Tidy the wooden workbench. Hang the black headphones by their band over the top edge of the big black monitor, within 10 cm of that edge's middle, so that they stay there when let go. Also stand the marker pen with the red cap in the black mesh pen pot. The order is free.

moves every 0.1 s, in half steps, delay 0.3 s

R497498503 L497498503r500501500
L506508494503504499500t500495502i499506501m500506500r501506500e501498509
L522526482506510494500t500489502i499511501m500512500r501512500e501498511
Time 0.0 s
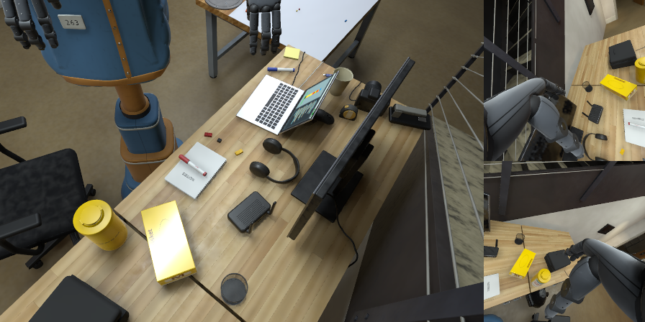C559 R414598384500600500513500401096t517487622i529606624m506607625r482607621e332557401 L516614405500600500486500599096t517513622i529394623m506393625r482393621e542619476

L536548474509516490500i499511500m500512500r501512500e499512504
L543564470510520488500t500489500i499512500m500512500r501512500e497526497
L544576472511522487500t500490500i499512500m500512500r501512500
L540584479511522487500t500490500i499513500m500512500r501512500
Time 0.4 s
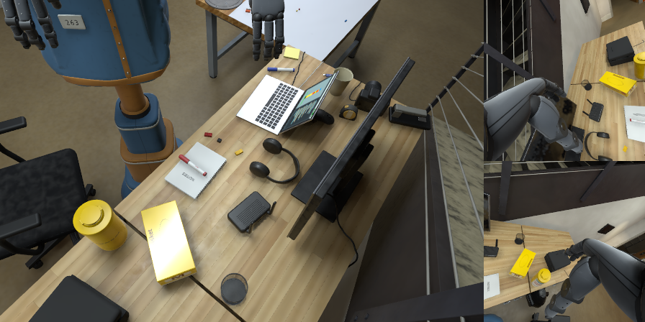C559 R414598384500600500513500401096t517487622i529606624m506607625r482607621e332557401 L518617402502600503490498599090t517507623i528401625m506400625r483400621e542619477

L535590490511522487500t500489500i499512500m500512500r501512500
L530592499510522488500t500490500i499512500m500512500r501512500
L527592507508520488500t500491500i500505500m500510500r500505500
L523594514507518490500t500491500i500505500m500505500r500505500
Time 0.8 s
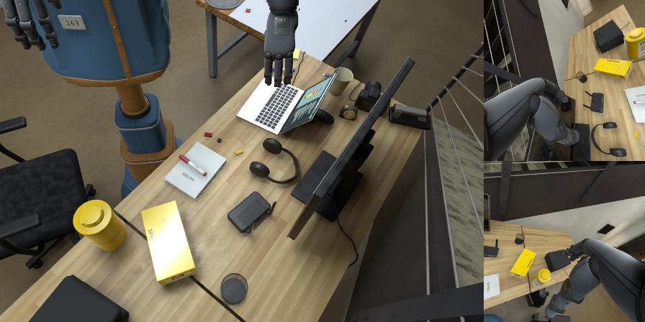C559 R414598384500600500513500401096t517487622i529606624m506607625r482607621e332557401 L530637396513599511508488599058t517492624i527419625m506417625r484418621e541627477

L520596517507516492500t500498500m500501500
L519596521505514491500t501489498i499510499m500505499r500503500
L517594524505514491500t500497500i500501500m500501500
R495498503 L517594526505514491500t500491498i500503499m500503499
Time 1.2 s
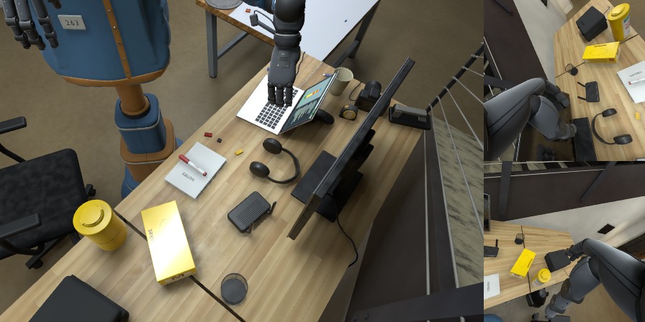C559 R414598384500600500513500401096t517487622i529606624m506607625r482607621e332557401 L537659397522596515521480596036t517481624i526428625m506428625r485427621e537640480

L515594526504512493500t499502500i500496500m500499500
L515594526504510495500
L517594526504510495500
L519594527501510496500
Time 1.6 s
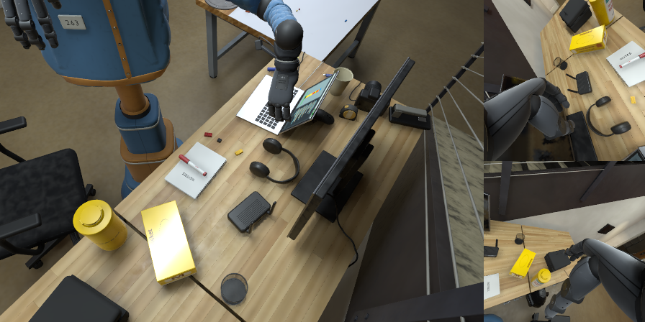C559 R414598384500600500513500401096t517487622i529606624m506607625r482607621e332557401 L542680402529594516530475592025t517474623i525433624m506431624r485429621e532650487

L519594525501508496500
L520594523501508496500
L523592520499508497500
L528592517499506497500
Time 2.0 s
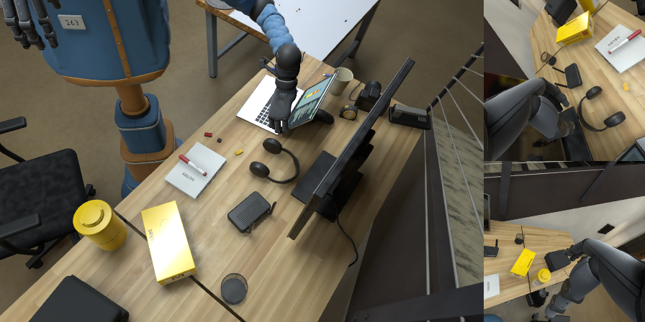C559 R414598384500600500513500401096t517487622i529606624m506607625r482607621e332557401 L546702408533593515536472589031t517477623i526430624m506430624r485429621e527657494

L529590515498506499500
L530584512498506499500
L527572507498504499500
L522554503
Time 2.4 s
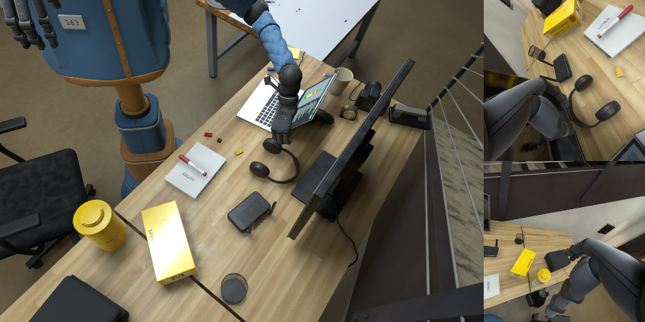C559 R414598384500600500513500401096t517487622i529606624m506607625r482607621e332557401 L552724411535592514540471587031t517477623i526430624m506430624r485429621e522662496

L512534502498502499500
L505514504
L501502504
hold
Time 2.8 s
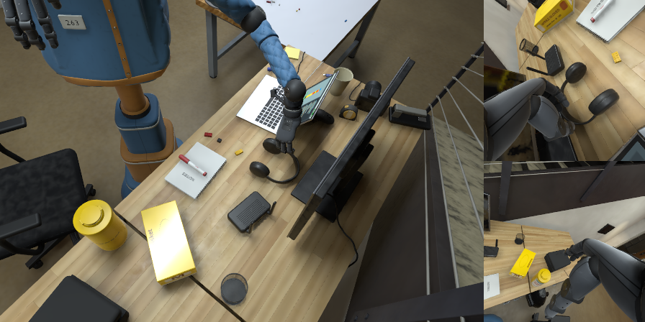C559 R414598384500600500513500401096t517487622i529606624m506607625r482607621e332557401 L558738412535593512542472586031t517477623i526430624m506430624r485429621e520666491

hold
L497496501
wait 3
L495494503
L494492505
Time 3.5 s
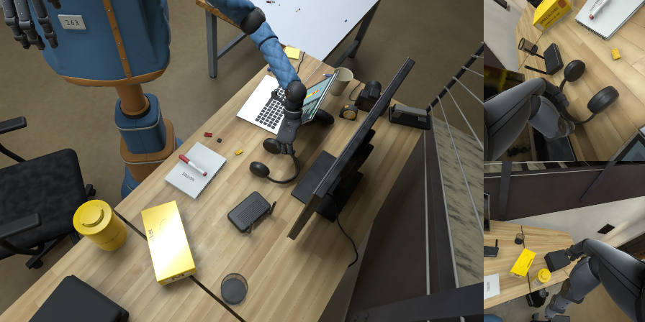C559 R414598384500600500513500401096t517487622i529606624m506607625r482607621e332557401 L559740412536593512543473586031t517477623i526430624m506430624r485429621e520666490

L497494503
hold
hold
L503524511
L509552519
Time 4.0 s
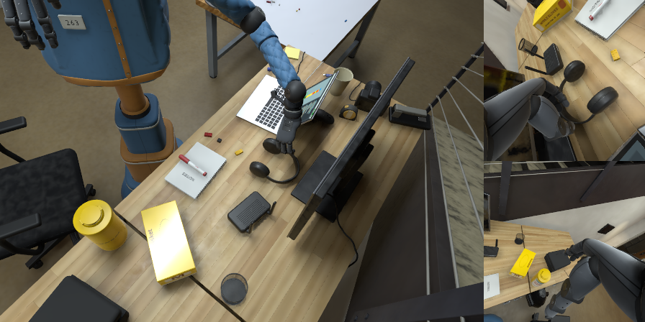C559 R414598384500600500513500401096t517487622i529606624m506607625r482607621e332557401 L559740413536593512543473586031t517477623i526430624m506430624r485429621e520666490

L510564520500498500500
L509560518
L506552514
L503540511
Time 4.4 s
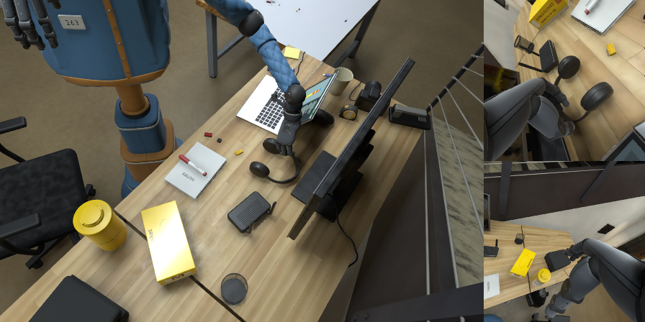C559 R414598384500600500513500401096t517487622i529606624m506607625r482607621e332557401 L561748415536593512543473586031t517477623i526430624m506430624r485429621e519668489

L499526508498500499500
L498520506
L499514504
L499508504
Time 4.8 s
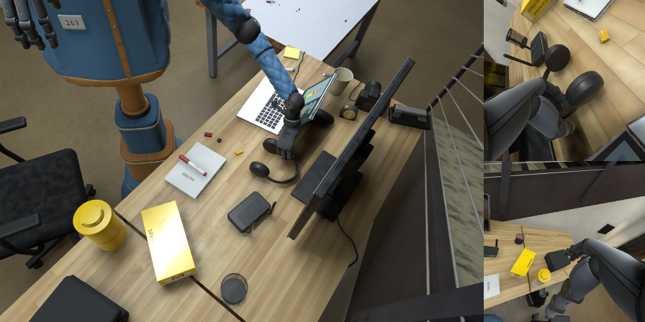C559 R414598384500600500513500401096t517487622i529606624m506607625r482607621e332557401 L562759418535593512542473586031t517477623i526430624m506430624r485429621e516671484

L499502504
hold
hold
Lt500498500i500501500m500502500r500503500
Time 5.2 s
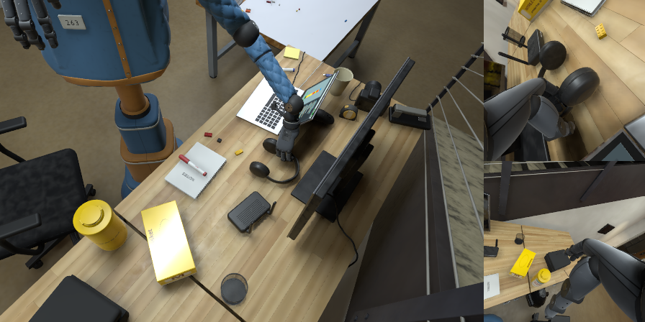C559 R414598384500600500513500401096t517487622i529606624m506607625r482607621e332557401 L562762418535593511542473587031t517477623i526430624m506430624r485429621e515672481

Lt500496500i500503500m500504500r500505500
Li500503500m500504500r500505500
Lt500496500i500503500m500504500r500499500
Li500503500m500504500
Lt500497500i500503500m500504500
Lt500497500i500503500m500504500
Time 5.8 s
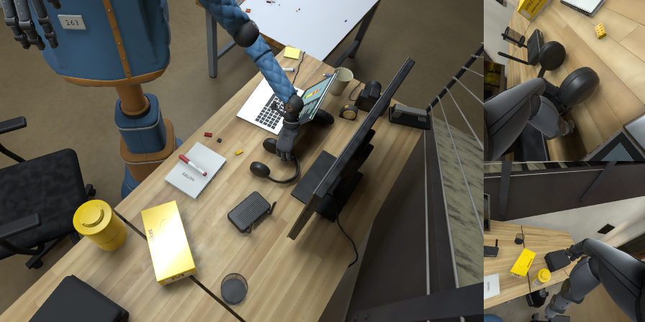C559 R414598384500600500513500401096t517487622i529606624m506607625r482607621e332557401 L562762418535593511542473587025t517474623i525432624m506433624r486433621e514673481

Lt500497500i500503500m500504500
Lt500497500i500504500m500504500
Lt500497500m500504500
Lt500497500i500504500m500499500
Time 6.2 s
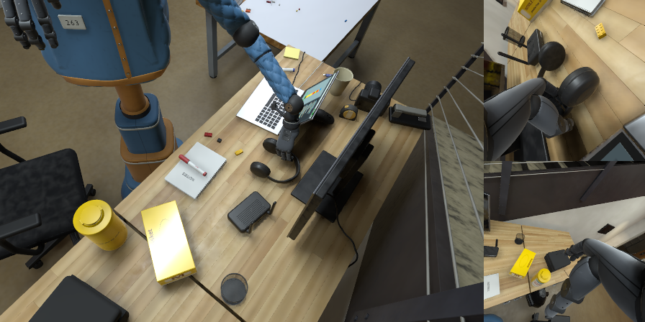C559 R414598384500600500513500401096t517487622i529606624m506607625r482607621e332557401 L562762418535593511542473587017t517471623i525436624m506438624r485430621e514673481

Lt500497500i500504500
Lt500497500i500504500m500498500
Lt500497500i500504500
Lt500497500i500504500
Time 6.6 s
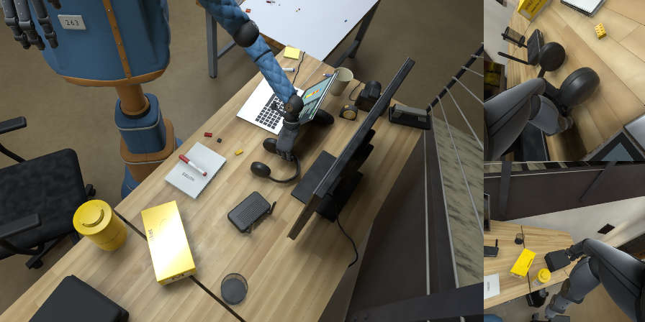C559 R414598384500600500513500401096t517487622i529606624m506607625r482607621e332557401 L562762418535593511542473587010t517467623i525439624m506442625r485430621e514673481

Lt500497499i500502499m500501500r500501500
Lt502485494i499508496m500505498r500503499
Lt503475489i499514494m500508497r500504499
Lt504474488i499516493m500507497r500504499
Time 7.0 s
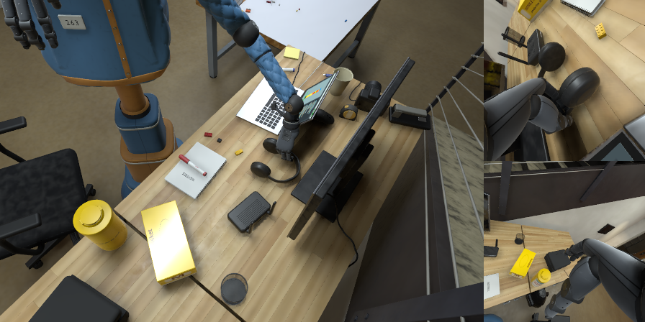C559 R414598384500600500513500401096t517487622i529606624m506607625r482607621e332557401 L562762418535593511542473587006t517464624i524444625m506440624r485430621e514673481

Li499517493m500507497r500503499
Lt503478490i499515494
Lt502483493i499512495m500505498r500501500
hold
L497494501
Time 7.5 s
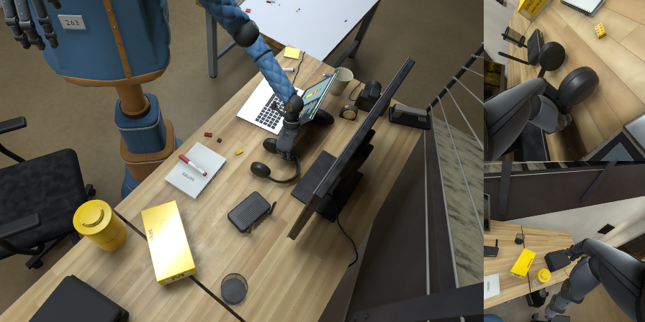C559 R414598384500600500513500401096t517487622i529606624m506607625r482607621e332557401 L562762418535593511542473587002t517461622i524444624m506442624r486434620e514673481

L497482501501500498500t503483493r500501500
L498466499
L497446497499498496500
L494430494499498491500t503482493r500502500
L490416486499498489500t503479491i499514494m500506497e509482538
L488410479498496487500t504477490i499516493m500507497r500504499
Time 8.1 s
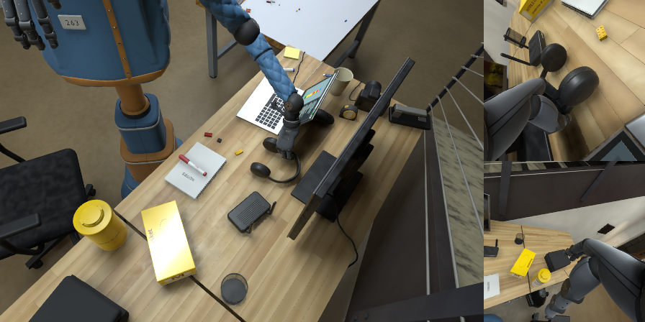C559 R414598384500600500513500401096t517487622i529606624m506607625r482607621e332557401 L562759418536593511542473587002t517461622i524444624m506442624r486434620e515672484

L485418474498496487500t504477489i499517492
L485430474497496489500t504478490i499518492m500509496r500504499
L490454484498496493500t504479491i498520491
L494478494
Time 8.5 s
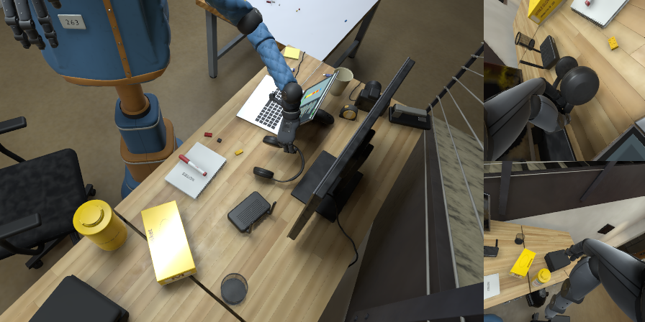C559 R414598384500600500513500401096t517487622i529606624m506607625r482607621e332557401 L561742415543589511538471588001t516459621i524443625m506441624r486435621e518668493

L496490499501500498500
hold
L495496503497500501500
hold
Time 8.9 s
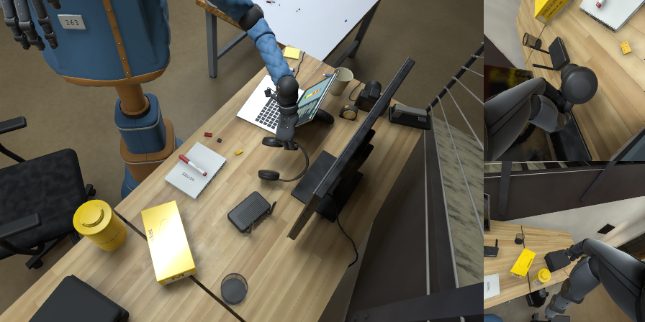C559 R414598384500600500513500401096t517487622i529606624m506607625r482607621e332557401 L560733411548587512534469589000t517458621i524442625m506441625r486435621e519666494

hold
L497468501497498491500
L499440502493496481500t504481491m500510494r500504499
L497418503491496474500
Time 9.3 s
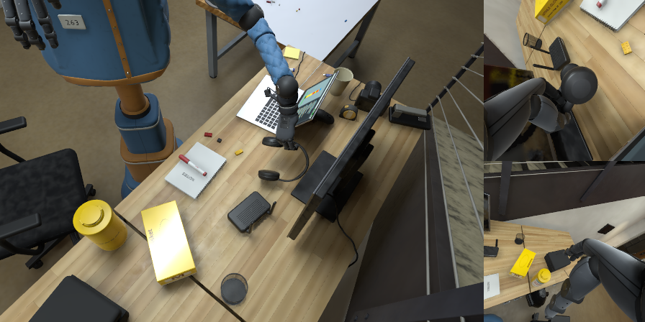C559 R414598384500600500513500401096t517487622i529606624m506607625r482607621e332557401 L559732411549587512534469589000t517458621i524442625m506441625r486436621e518666494

L495408503492494472500
L496400501491492470500e490502520
L496398501491494468500e489506513
L491398501491494468500e495502509
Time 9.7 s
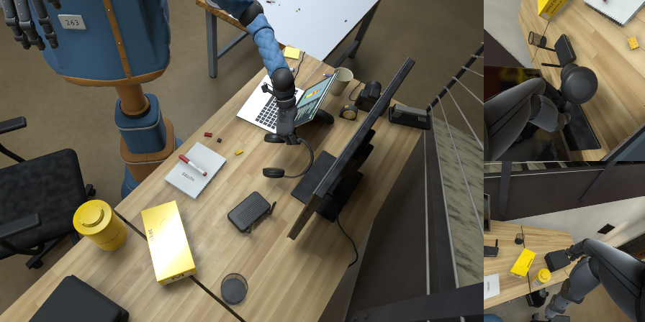C559 R414598384500600500513500401096t517487622i529606624m506607625r482607621e332557401 L560722411559580510528468591000t517458621i524442625m506441624r486436621e518665499

L491400501491492468500e499500502
L492398499493492468500e504498495
L490398499493494470500
L490398499493494470500
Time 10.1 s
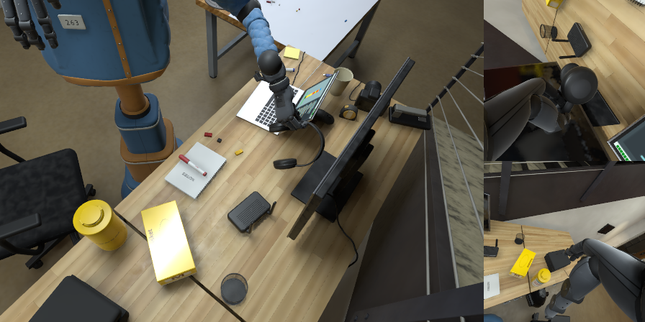C559 R414598384500600500513500401096t517487622i529606624m506607625r482607621e332557401 L560700410576565508516469594000t517459621i524443625m506441624r486436621e516665503

L490400499493494468500
L493398496493494468500t504481492m500510495
L493400496493494468500
L494400494495494469500
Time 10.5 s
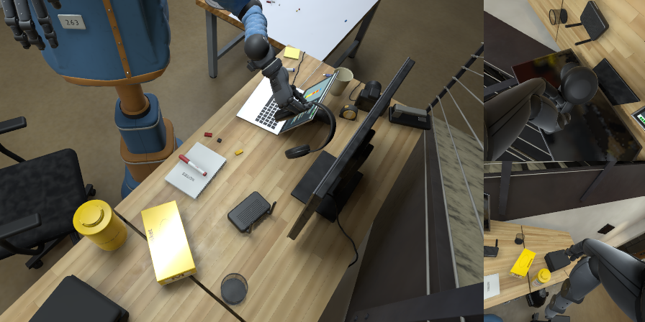C559 R414598384500600500513500401096t517487622i529606624m506607625r482607621e332557401 L559677410588546509504472596000t517459621i524443625m506441624r486436621e518664502

L494400492495494469500
L500400487494494467500
L505402485494494467500
L515406480496494465500
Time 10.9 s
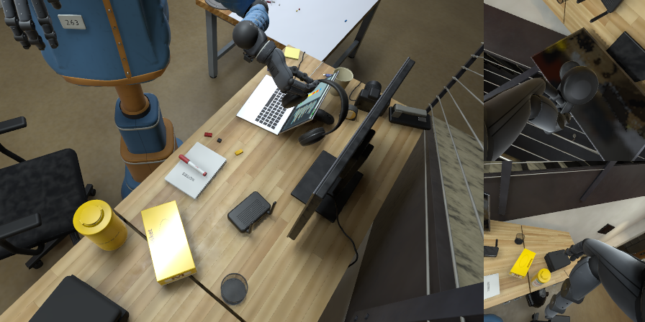C559 R414598384500600500513500401096t517487622i529606624m506607625r482607621e332557401 L558655409596524512494476597000t517459621i524443625m506441624r486436621e523661496

L526414472498492466500e535452461
L543432463498492466500e532450466
L560452456498494466500
L569478453501496471500
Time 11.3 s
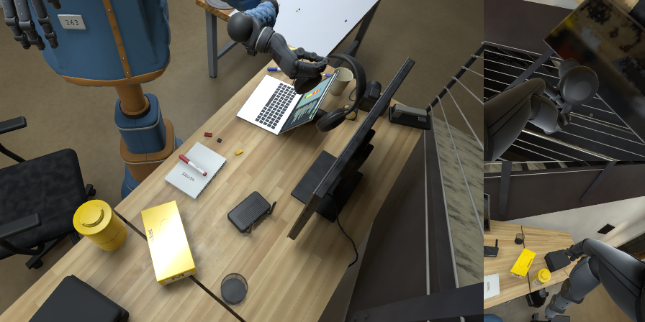C559 R414598384500600500513500401096t517487622i529606624m506607625r482607621e332557401 L560633405599500516484482597001t516460622i524444625m506442624r486436621e530653487

L569500455503496478500
L558510464501498484500
L542514473501500490500
L523510486
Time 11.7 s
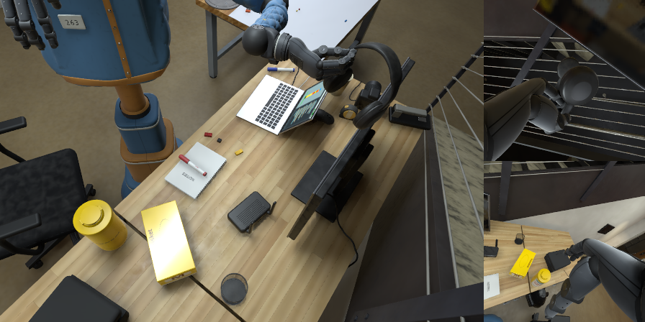C559 R414598384500600500513500401096t517487622i529606624m506607625r482607621e332557401 L573622395595476522475487596001t516460622i524444625m506442624r486436621e535645480

L508504496
hold
L497498503t506480492r500505498
hold
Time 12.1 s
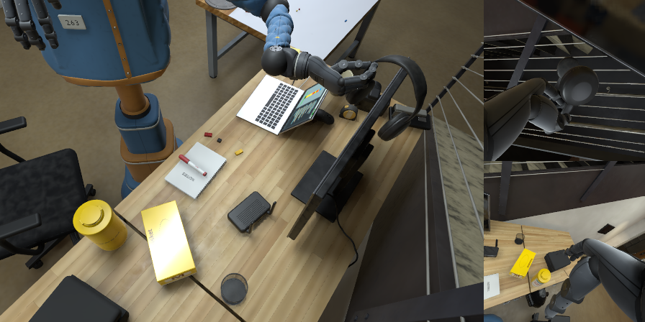C559 R414598384500600500513500401096t517487622i529606624m506607625r482607621e332557401 L584625389592468523472488595001t516460622i524444624m506442624r486436621e535646476

L497496503499500497500
hold
hold
hold
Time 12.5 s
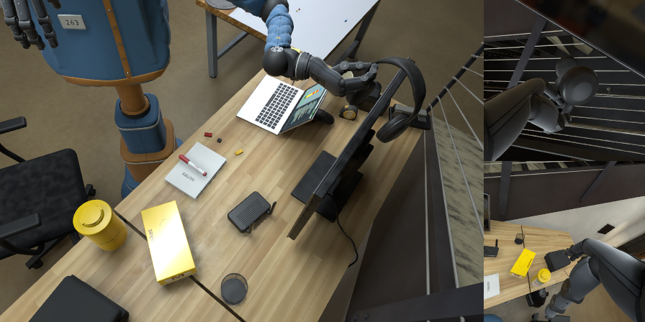C559 R414598384500600500513500401096t517487622i529606624m506607625r482607621e332557401 L584625388592468523472487595001t517461622i524444624m506442624r486436620e535646476

Lt504478491m500507497r500503499
hold
hold
hold
L496530505499498497500
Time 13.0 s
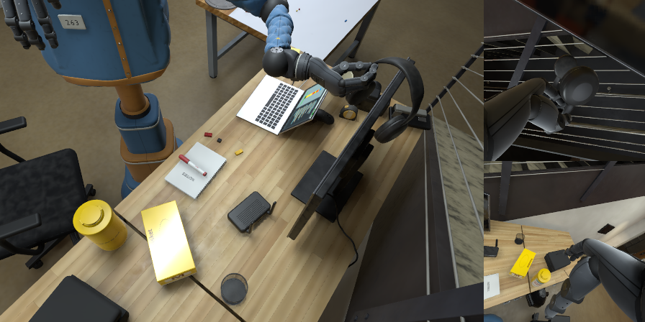C559 R414598384500600500513500401096t517487622i529606624m506607625r482607621e332557401 L584625388592467523472488595001t517461622i524445624m506443623r486437620e535646476

L496566505497494495500
L497590503498494493500
L497596501499496496500
L496600501e475540492
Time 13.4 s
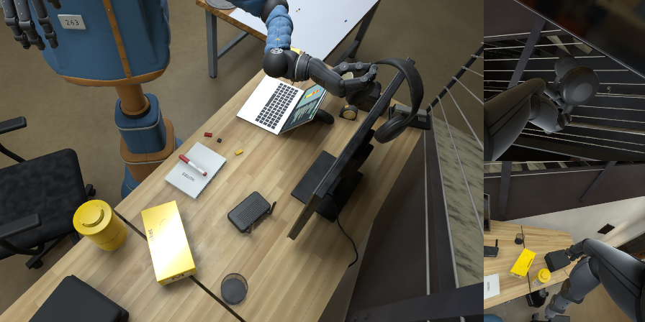C559 R414598384500600500513500401096t517487622i529606624m506607625r482607621e332557401 L584628389591467523471488595001t517461622i524445624m506443624r486436620e534647476

L495598503499498497500e474536490
L497596503
L497592503
L495578503
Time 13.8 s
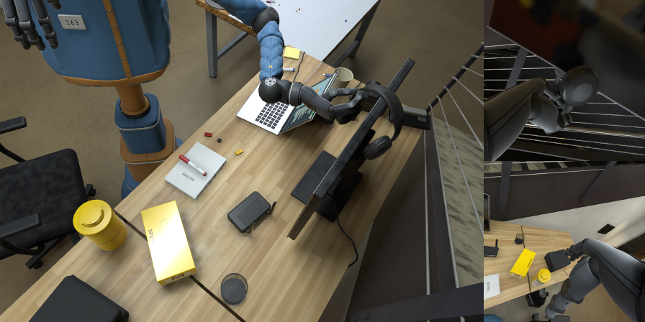C559 R414598384500600500513500401096t517487622i529606624m506607625r482607621e332557401 L584650389590464526468489594001t517461622i524445624m506443624r486436620e528657475

L497558503
L497540503
L497528503
L497518503
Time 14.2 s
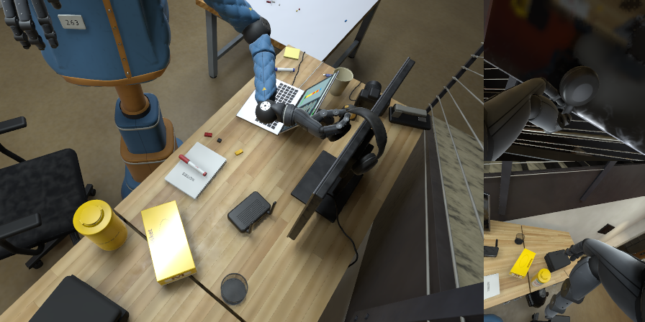C559 R414598384500600500513500401096t517487622i529606624m506607625r482607621e332557401 L584670389589464527467490594001t517461622i524445624m506443624r486436620e522664472

L497510503
hold
L497500501499500502500
hold
